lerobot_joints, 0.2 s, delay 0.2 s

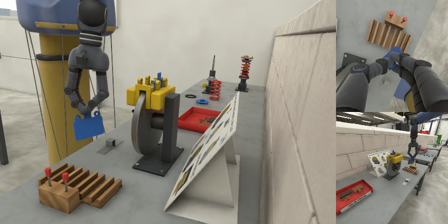R joints 93 53 -114 94 -74 -5 -82, 751 -478 237, -2 -12 -99, -84 -54 8, 0, tips 0 -7 175, 15 2 175, -15 8 177. Torso joints 888. Base. Camera 1348 -891 463, -56 77 -31, 80 60 6
{"j1.pos": 92.9, "j2.pos": 53.2, "j3.pos": -114.0, "j4.pos": 94.3, "j5.pos": -73.6, "j6.pos": -4.8, "j7.pos": -82.1, "grip.pos": 0, "thumb_x.pos": 0.0, "thumb_y.pos": -7.5, "thumb_z.pos": 174.9, "index_x.pos": 15.2, "index_y.pos": 2.4, "index_z.pos": 175.5, "middle_x.pos": -15.2, "middle_y.pos": 8.2, "middle_z.pos": 177.5, "t1.pos": 887.7, "forward.pos": 0.0, "left.pos": 0.0, "turn_left.pos": 0.0}

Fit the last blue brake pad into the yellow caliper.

{"j1.pos": 97.1, "j2.pos": 53.7, "j3.pos": -113.7, "j4.pos": 98.3, "j5.pos": -75.0, "j6.pos": -1.1, "j7.pos": -52.1, "grip.pos": 0, "thumb_x.pos": 0.0, "thumb_y.pos": 8.6, "thumb_z.pos": 166.7, "index_x.pos": 15.2, "index_y.pos": -6.5, "index_z.pos": 170.1, "middle_x.pos": -15.2, "middle_y.pos": -8.8, "middle_z.pos": 169.5, "t1.pos": 884.1, "forward.pos": 0.0, "left.pos": 0.0, "turn_left.pos": 0.0}
